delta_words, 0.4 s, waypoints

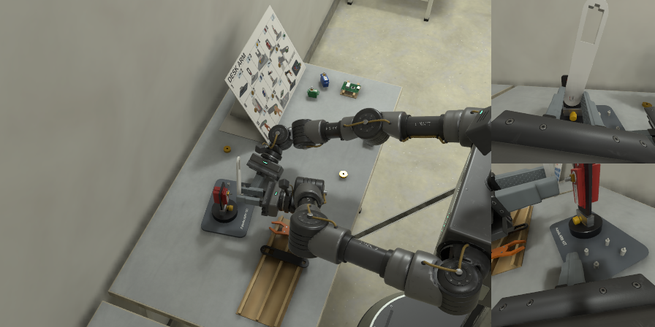R -36 1632 1173, -48 45 -75, -85 -3 52, 0. L -65 1532 1096, -97 2 22, 22 25 94, 31. Base. Camera 1657, -3 78 62, 100 3 0

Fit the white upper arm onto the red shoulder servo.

R right 2 down 25 near 1 tipaway 1 tipright 3 open 1 L left 6 down 4 away 3 tipaway 0 close 30 B500500500
